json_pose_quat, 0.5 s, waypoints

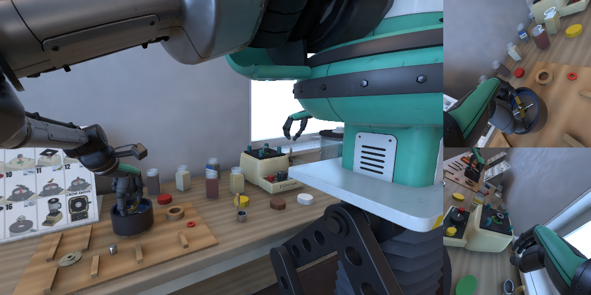R 539 -271 150, 12 24 -96, 42 87 26, 10, tips 15 35 124, 21 59 125, 4 60 125, -12 60 122, -27 62 109. L 361 399 68, 0 0 -100, -87 49 0, 39, tips 15 -9 124, 15 -84 126, 6 -44 74, -10 -41 66, -21 -39 59. Base. Camera -214 372 343, 90 -36 -24, -38 -92 -3
{"right": {"position": [0.539, -0.271, 0.150], "rotation": [0.031, 0.223, 0.966, 0.130], "gripper": 0.010, "thumb": [0.015, 0.035, 0.124], "index": [0.021, 0.059, 0.125], "middle": [0.004, 0.060, 0.125], "ring": [-0.012, 0.060, 0.122], "little": [-0.027, 0.062, 0.109]}, "left": {"position": [0.361, 0.399, 0.068], "rotation": [0.003, -0.506, 0.862, 0.000], "gripper": 0.039, "thumb": [0.015, -0.009, 0.124], "index": [0.015, -0.084, 0.126], "middle": [0.006, -0.044, 0.074], "ring": [-0.010, -0.041, 0.066], "little": [-0.021, -0.039, 0.059]}, "base": [0.000, 0.000, 0.000]}

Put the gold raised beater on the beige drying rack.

{"right": {"middle": [0.004, 0.059, 0.125], "little": [-0.027, 0.061, 0.109]}, "left": {"gripper": 0.021, "thumb": [0.015, -0.016, 0.124], "index": [0.015, -0.077, 0.126], "ring": [-0.010, -0.041, 0.065]}}
